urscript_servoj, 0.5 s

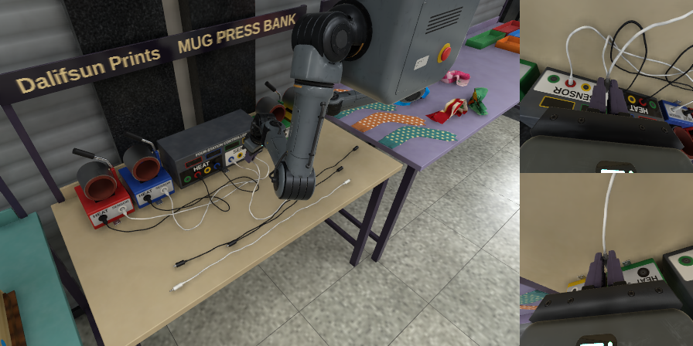R joints 10 21 -57 94 -12 -75 85, 370 -73 874, 29 -8 -96, 25 97 0, 11. L joints -15 19 -26 108 12 -70 30, 379 204 914, 36 7 -93, -19 98 1, 10. Torso joints 639. Base. Camera -450 789 1730, 59 -46 -66, -61 -79 0
servoj([0.1673, 0.3727, -0.9989, 1.6325, -0.2140, -1.3111, 1.4879]) # right
rq_move(225) # right
servoj([-0.2598, 0.3371, -0.4490, 1.8859, 0.2153, -1.2178, 0.5276]) # left
rq_move(227) # left
set_torso([0.639])
set_base([0.000, 0.000, 0.0000])

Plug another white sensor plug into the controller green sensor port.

servoj([0.2063, 0.3794, -0.9373, 1.5461, -0.3511, -1.1647, 1.3497]) # right
rq_move(254) # right
servoj([-0.0901, 0.2701, -0.6759, 1.6861, 0.2732, -1.1595, 0.5087]) # left
rq_move(254) # left
set_base([0.000, 0.000, -0.0004])
